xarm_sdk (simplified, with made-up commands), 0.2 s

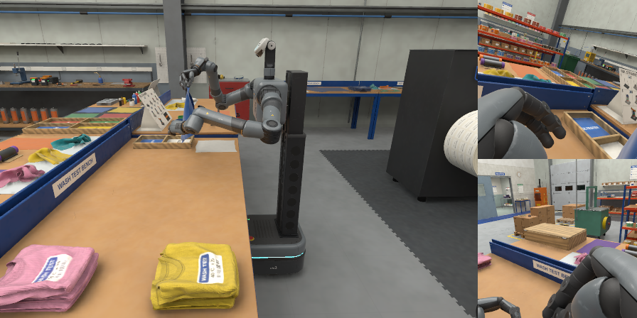R 518 51 415, -11 67 -73, 92 34 18, 0, tips 12 45 123, 23 46 123, 6 55 127, -13 48 121. L 539 245 211, -5 -85 -53, -97 16 -17, 40, tips 17 -19 124, 26 -75 125, 6 -75 125, -15 -75 121. Base. Camera 299 1761 606, -4 -94 -35, -100 4 1
right.set_servo_cartesian([517.6, 50.9, 415.2, 166.4, -41.0, 119.2])
right.set_gripper_position(0)
right.move_thumb(12.2, 44.6, 122.7)
right.move_index(23.4, 45.7, 123.3)
right.move_middle(5.6, 54.8, 127.4)
right.move_ring(-12.6, 47.9, 121.2)
left.set_servo_cartesian([539.2, 244.8, 211.4, -162.0, -56.3, -114.5])
left.set_gripper_position(354)
left.move_thumb(16.7, -18.5, 123.7)
left.move_index(26.1, -75.0, 125.0)
left.move_middle(5.6, -75.2, 124.7)
left.move_ring(-15.1, -75.4, 121.1)
base.move(0.0, 0.0, 0.0)

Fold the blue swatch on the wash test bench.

right.set_servo_cartesian([517.6, 50.9, 415.2, 166.4, -41.0, 119.3])
right.move_thumb(21.8, 75.9, 106.3)
right.move_index(21.8, 28.8, 114.0)
right.move_middle(5.6, 38.3, 118.5)
right.move_ring(-13.1, 47.7, 121.2)
left.set_gripper_position(353)
left.move_thumb(16.6, -18.7, 123.7)
left.move_index(26.2, -74.8, 125.0)
left.move_middle(5.6, -75.1, 124.7)
left.move_ring(-15.2, -75.2, 121.1)
base.move(0.1, 0.0, 0.0)
